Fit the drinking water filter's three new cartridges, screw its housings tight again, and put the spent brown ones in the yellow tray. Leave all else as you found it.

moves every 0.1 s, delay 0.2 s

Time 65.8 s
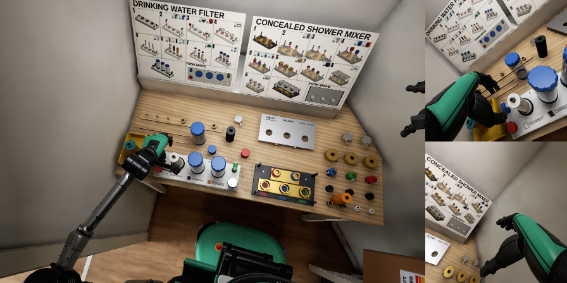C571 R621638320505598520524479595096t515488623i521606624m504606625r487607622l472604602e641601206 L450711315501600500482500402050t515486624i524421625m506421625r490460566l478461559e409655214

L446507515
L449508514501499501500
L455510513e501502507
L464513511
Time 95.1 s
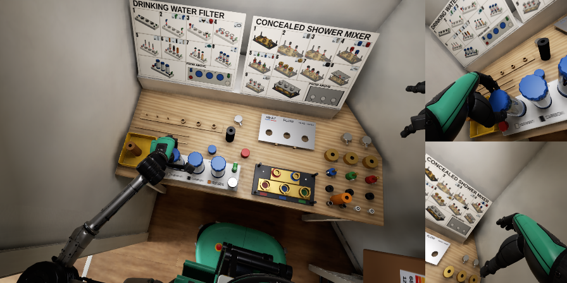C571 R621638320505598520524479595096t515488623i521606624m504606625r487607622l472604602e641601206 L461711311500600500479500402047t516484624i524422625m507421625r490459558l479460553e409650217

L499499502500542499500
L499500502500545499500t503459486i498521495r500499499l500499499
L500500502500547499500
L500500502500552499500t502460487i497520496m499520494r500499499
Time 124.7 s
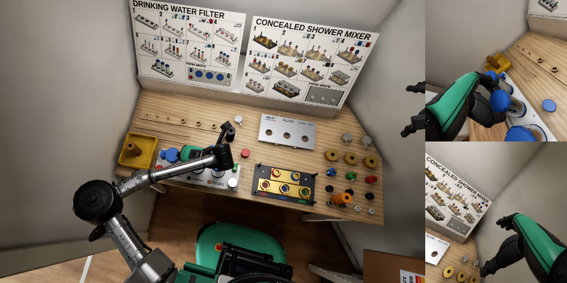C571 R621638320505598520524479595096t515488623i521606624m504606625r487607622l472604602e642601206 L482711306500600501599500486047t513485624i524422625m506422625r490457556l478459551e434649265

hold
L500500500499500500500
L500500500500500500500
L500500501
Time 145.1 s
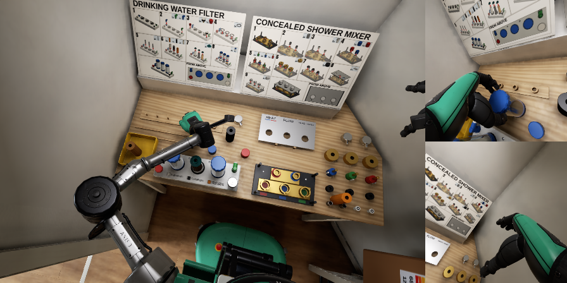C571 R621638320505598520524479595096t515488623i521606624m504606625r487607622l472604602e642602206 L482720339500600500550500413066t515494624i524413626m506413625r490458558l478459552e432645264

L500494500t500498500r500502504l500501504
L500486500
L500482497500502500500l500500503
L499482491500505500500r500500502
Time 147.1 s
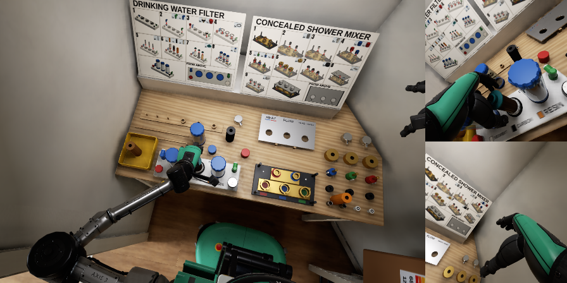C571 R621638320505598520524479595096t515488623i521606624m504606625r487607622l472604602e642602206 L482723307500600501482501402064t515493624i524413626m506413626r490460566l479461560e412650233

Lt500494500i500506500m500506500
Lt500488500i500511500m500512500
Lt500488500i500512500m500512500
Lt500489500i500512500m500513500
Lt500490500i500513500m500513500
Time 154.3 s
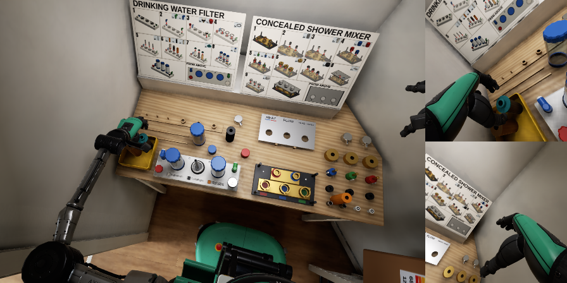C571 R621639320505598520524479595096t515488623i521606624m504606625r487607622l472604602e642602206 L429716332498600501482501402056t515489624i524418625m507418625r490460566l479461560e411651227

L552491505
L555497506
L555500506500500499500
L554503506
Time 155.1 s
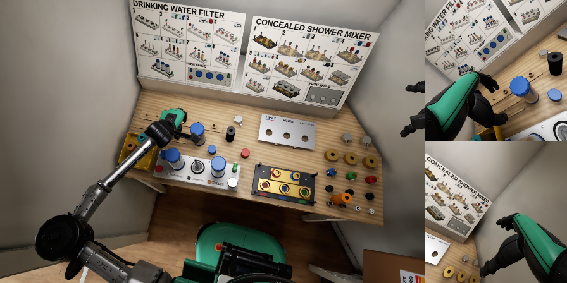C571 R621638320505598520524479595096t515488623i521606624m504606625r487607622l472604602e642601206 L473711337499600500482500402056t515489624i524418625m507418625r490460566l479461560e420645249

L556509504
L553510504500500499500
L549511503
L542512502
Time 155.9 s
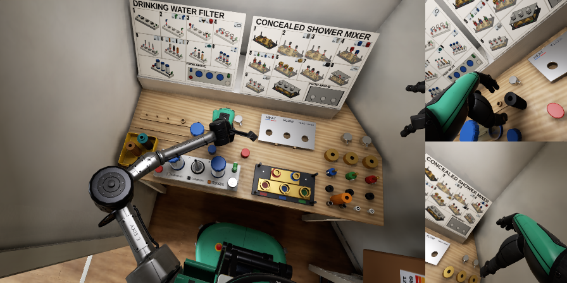C571 R621638320505598520524479595096t515488623i521606624m504606625r487607622l472604602e642602206 L514721341500600500482500402056t515489624i524418625m507418625r490460566l479461560e442645272

Le502498501
hold
hold
L501509500
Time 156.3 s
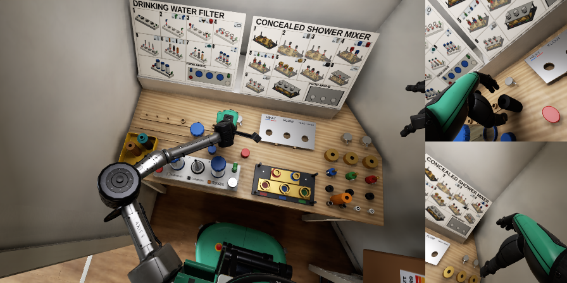C571 R621638320505598520524479595096t515488623i521606624m504606625r487607622l472604602e642602206 L514723341500600500482500402056t515489624i524418625m507418625r490460566l479461560e444645272

L503517501
L502519501
L501515500
L500509500
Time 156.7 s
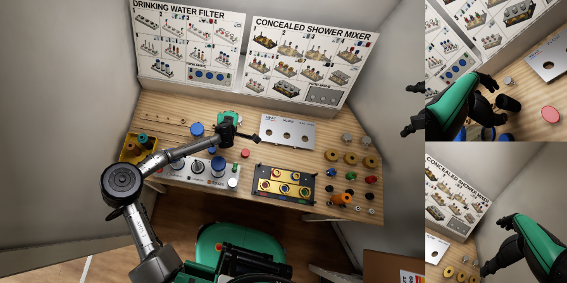C571 R621638320505598520524479595096t515488623i521606624m504606625r487607622l472604602e642602206 L515728341500600500482500402056t515489624i524418625m507418625r490460566l479461560e445647274

L500505499
hold
hold
hold
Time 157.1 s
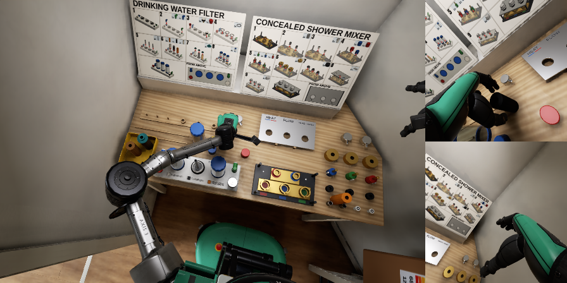C571 R621638320505598520524479595096t515488623i521606624m504606625r487607622l472604602e642602206 L515732341500600500482500402056t515489624i524418625m507418625r490460566l479461560e446649274

Lt500494500i500506500m500505500
Lt500489500i500511500m500511500
Lt500488500i500512500m500512500
Lt500489500i500512500m500512500
Lt500490500i500505500m500505500
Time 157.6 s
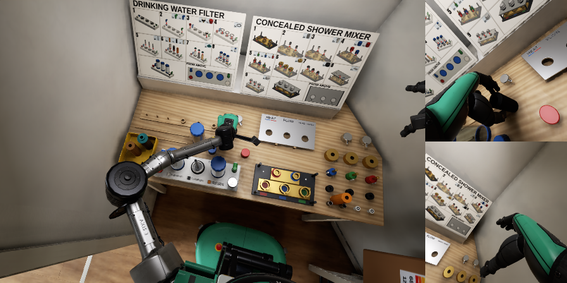C571 R621638320505598520524479595096t515488623i521606624m504606625r487607622l472604602e642602206 L515732341500600500482500402037t515479625i524428625m507427625r490460566l479461560e446649274

Lt500500499i500500499m499500500
Lt501494498i499502499m499502499r500499499l500500499
Lt501488497i499506499m500506498r500500497l500500497
Lt501485496i499508498m500507497l501500497
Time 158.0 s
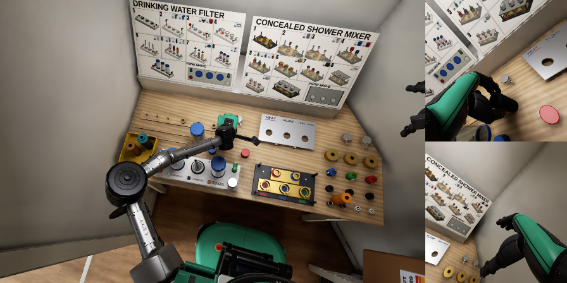C571 R621638320505598520524479595096t515488623i521606624m504606625r487607622l472604602e642602206 L515732341500600500482500402032t515478624i524430625m506430625r490460566l479461559e446649274

Lr500500497
L500495500t501485496i499509498m500508497r500500497l501499498
L500485500i499508499m500508498r500500497l501500498
L499473500t501489498i500506499m500506499r500500497l500500498
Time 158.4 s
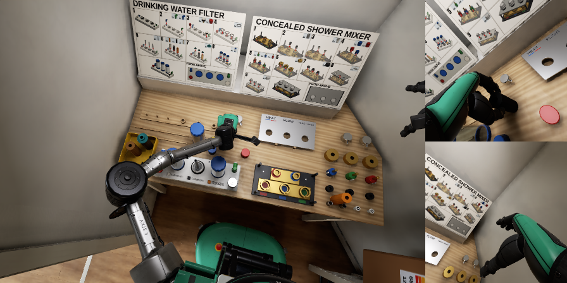C571 R621638320505598520524479595096t515488623i521606624m504606625r487607622l472604602e642602206 L515731341500600500482500402030t515476624i523432625m506431625r490460562l479461556e446649274

L497462500r500500497l500500498e491482494
L494455496498500500500l500500498e489478492
L489452492496500501500t501488498r500499498l500499498
L482456486494500501500t501486497i499506499m500507498
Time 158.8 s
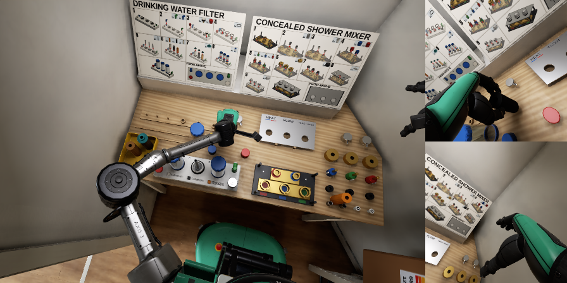C571 R621638320505598520524479595096t515488623i521606624m504606625r487607622l472604602e642601206 L514716341500600500482500402030t515477624i524432625m507431625r490460559l479460553e442642271

L477460481491500501500t502484496i499507498l500499499
L471467478489500502500m499508497r499499499l500499499
L467474476488501503500
L465479476488501503500r500499499l500499499
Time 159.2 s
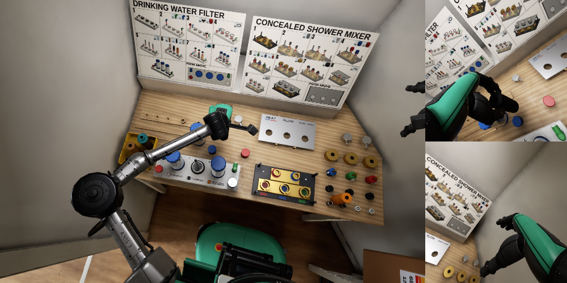C571 R621639320505598520524479595096t515488623i521606624m504606625r487607622l472604602e642601206 L504699333498599488482488402030t515476624i524432625m507431625r490459557l479459552e433637264

L465482475488500502500
L467485477488500502500
L472488481489500502500r499498499
L479496486491500502500
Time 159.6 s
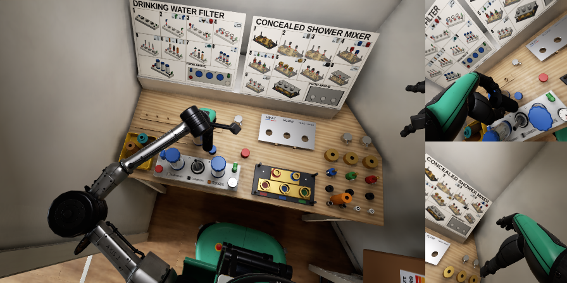C571 R621638320505598520524479595096t515488623i521606624m504606625r487607622l472604602e642601206 L490691322496596472482472406030t515476624i524432625m506431625r490458556l478458551e425638255

L487505491494500502500
L493510495t501487497m500507498
L498511498t500489498i499505499m500506498
L500508499
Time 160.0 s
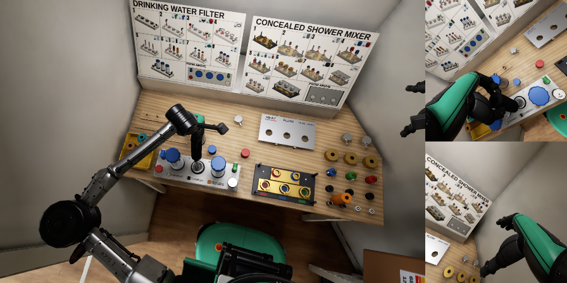C571 R621638320505598520524479595096t515488623i521606624m504606625r487607622l472604602e642601206 L483692317494593464483464408030t515476624i524432625m506431625r490457556l478458551e422639252

L500504499
hold
hold
hold
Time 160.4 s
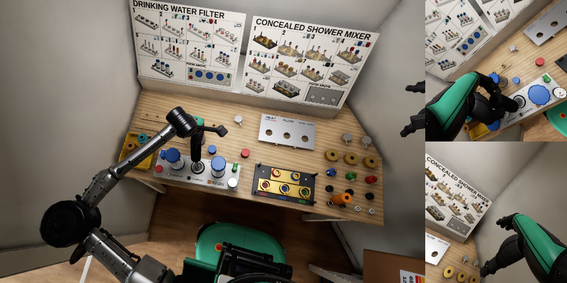C571 R621638320505598520524479595096t515488623i521606624m504606625r487607622l472604602e642601206 L483694317493593464483463408030t515477624i524432625m506431625r490457556l478458551e422640252

L500502501499500500500
L500505501
L501506500499500501500
L501504499
L500503499500500500500
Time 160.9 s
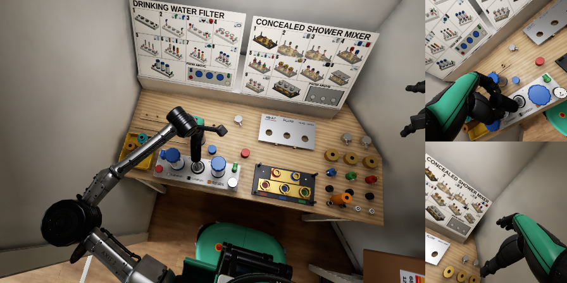C571 R621638320505598520524479595096t515488623i521606624m504606625r487607622l472604602e642601206 L484696317493592463483462409030t515477624i524432625m506431625r490457556l478458551e423640253

L499503498
L499502498
L499501497
L500501497
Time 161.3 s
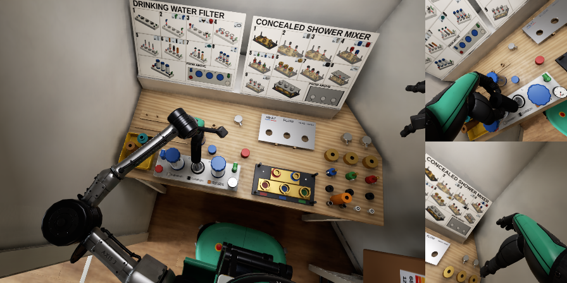C571 R621638320505598520524479595096t515488623i521606624m504606625r487607622l472604602e642601206 L483697317493593463483462409030t515477624i524432625m506431625r490457556l478458551e422640252

L500502497
L499501497502500500500
L499499496503500499500
L499498497503500499500
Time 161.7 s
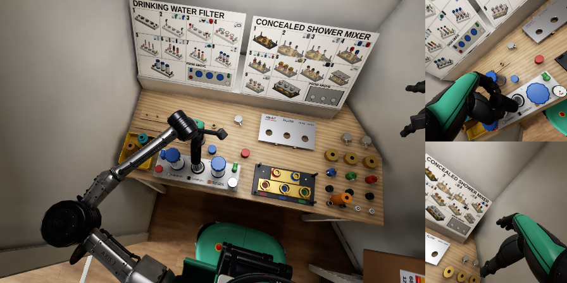C571 R621639320505598520524479595096t515488623i521606624m504606625r487607622l472604602e642601206 L483698315493593464483463409030t515477624i524432625m506431625r490457556l478458551e421641251

L500499499
L500500500500500500500
hold
L500500499500500500500
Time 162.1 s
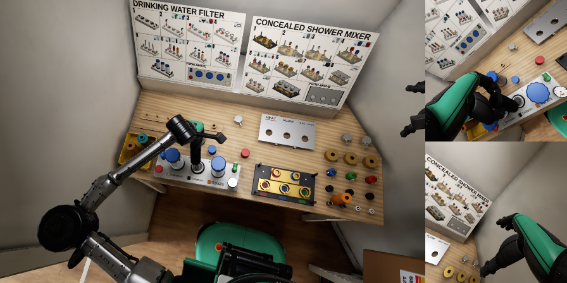C571 R621638320505598520524479595096t515488623i521606624m504606625r487607622l472604602e642601206 L483698315494594466483466408030t515477624i524432625m506431625r490457556l478458551e420641250

L499499496504500499500
L498498492509500498500
L497497487513500498500
L497498485515500497500
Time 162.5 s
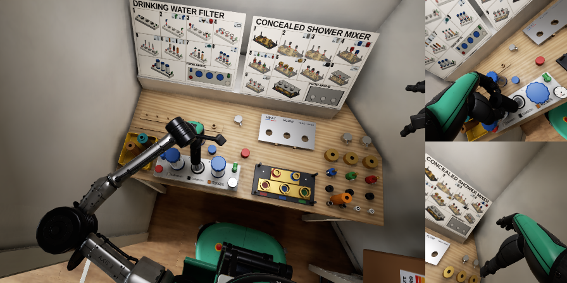C571 R621639320505598520524479595096t515488623i521606624m504606625r487607622l472604602e642601206 L483698313495596472483472406030t515477624i524432625m506431625r490457556l478458551e418643246

L498500487514500497500
L499502489512500498500
L499505493509500498500
L499509495506500499500
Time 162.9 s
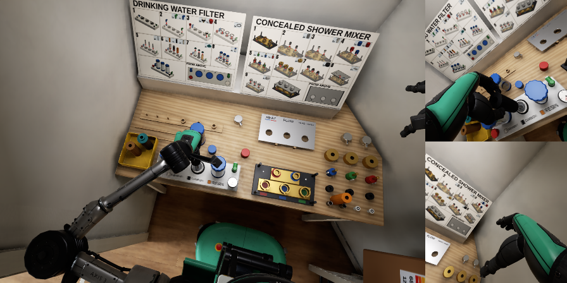C571 R621638320505598520524479595096t515488623i521606624m504606625r487607622l472604602e642601206 L482698309498600493482492402030t515477624i524432625m506431625r490457556l478458551e413647234

L499517497503500499500
L500525498
L499531500
L499532501501500500500t501488498i498506499m501506498
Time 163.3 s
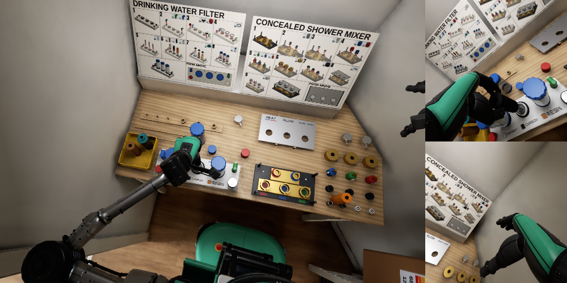C571 R621638320505598520524479595096t515488623i521606624m504606625r487607622l472604602e642601206 L482705307500600498482498402030t515477624i524432625m506431625r490457556l478458551e411649230

L500532500
L501529499t501488498i499505499
L501522499m500505498
L501514499
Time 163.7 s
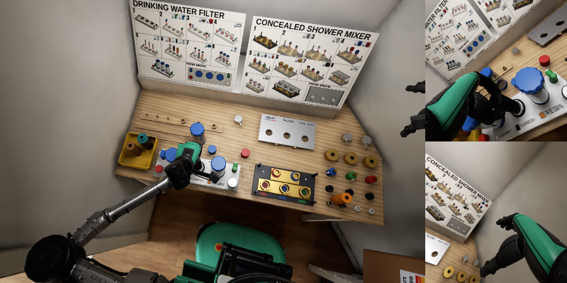C571 R621638320505598520524479595096t515488623i521606624m504606625r487607622l472604602e642601206 L482720307500600499482499402030t515477625i523432625m507432625r490457556l478458551e412650232

hold
L500501500
hold
hold
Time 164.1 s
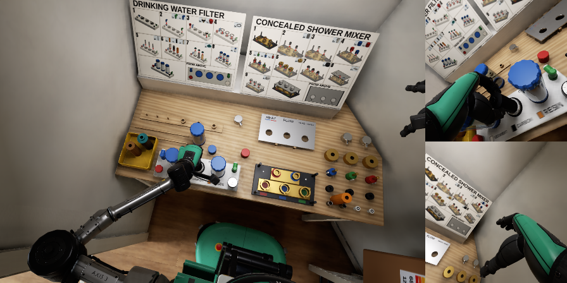C571 R621638320505598520524479595096t515488623i521606624m504606625r487607622l472604602e642601206 L482723307500600499482499402030t515477625i523432625m507431625r490457556l478458551e413650234

Lt501491498i499504499m500504499
Lt500497500i500501500m500501500
Lt500501500i500499500m500499500
Lt500501500i500499500m500499500
Lt500502500i500498500m500498500
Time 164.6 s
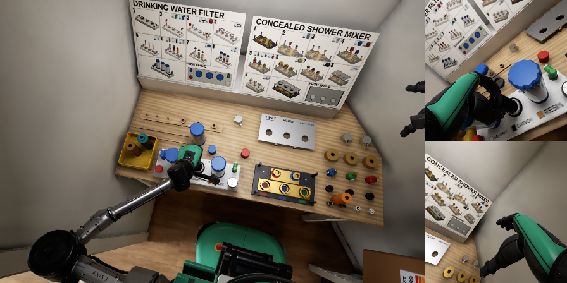C571 R621638320505598520524479595096t515488623i521606624m504606625r487607622l472604602e642601206 L482723307500600499482499402032t515478625i523432625m507431625r490457556l478458551e413650234

Lt500502500i500497500m500498500
Lt500505500i500494500m500495500r500501501l500501501
Lt500507500i500491500m500492500r500501502
Lt500505500m499493500r500502506l501502505
Lr500501504l501501503
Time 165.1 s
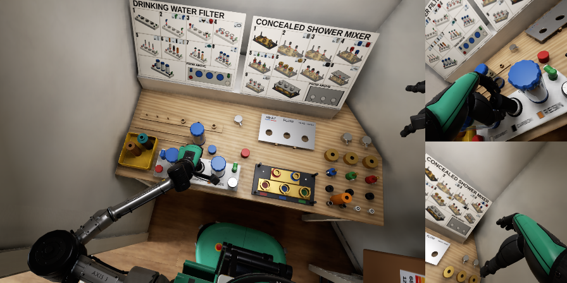C571 R621638320505598520524479595096t515488623i521606624m504606625r487607622l472604602e642601206 L482722307500600499482499402041t514482625i523426626m507426625r490457556l478459551e413650234

Lr500501506l501501506
Lr500501505
L500498500l500501504
L500489500
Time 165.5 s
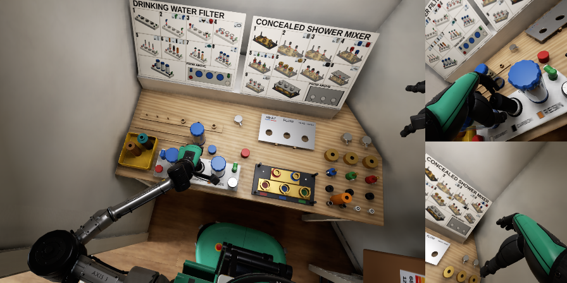C571 R621638320505598520524479595096t515488623i521606624m504606625r487607622l472604602e642601206 L482722307500600499482499402050t514486625i524421625m506421625r490459564l479461558e413650234

L500478501r500500501
L498467502t501499500
L493460503
L481465509
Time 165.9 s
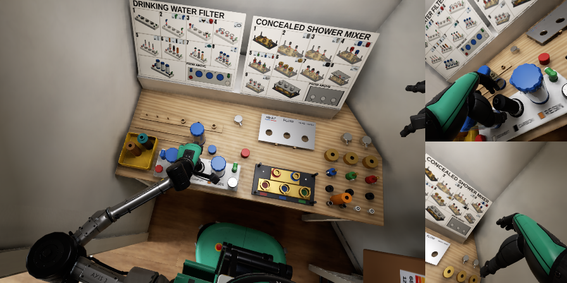C571 R621638320505598520524479595096t515488623i521606624m504606625r487607622l472604602e642601206 L482716308500600499482499402051t514486625i524421625m506421625r490460566l478461560e412649231

L469476514
L458489519500500500500
L452499521
L450505522e499504489
